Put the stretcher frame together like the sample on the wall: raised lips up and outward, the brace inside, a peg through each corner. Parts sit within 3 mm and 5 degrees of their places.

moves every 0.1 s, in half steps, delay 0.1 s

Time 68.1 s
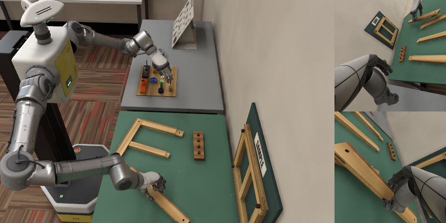C543 R489766411522595480575496565036t514524634i526575636m506576635r489546560e378695385 L497728562530595506441514580063t512489634i526409636m507410635r489457571e437731646

R531496568501540497500
R533496567498540497500
R533498567498540497500
R533496567499540498500
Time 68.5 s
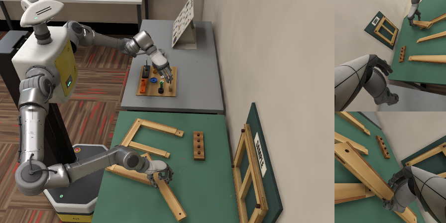C543 R495766423517595476589495545036t514524634i526575636m506576635r489546560e383710389 L496728562530595506441514580063t512489634i526409636m507410635r489457571e437731646

R531498568499540498500
R531496568499540498500
R531496568499540498500
R533496567498538501500
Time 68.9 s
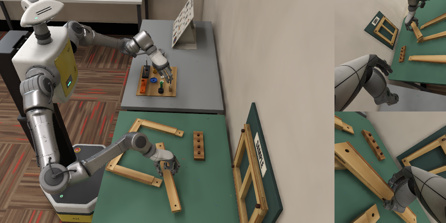C543 R501766436511595472598494518036t514524634i526575636m506576635r489546560e395726400 L497728562530595506441514580063t512489634i526409636m507410635r489457571e437731646

R533498567498538501500
R533498567498540501500
R530500566497540499500
R529506564497538499500
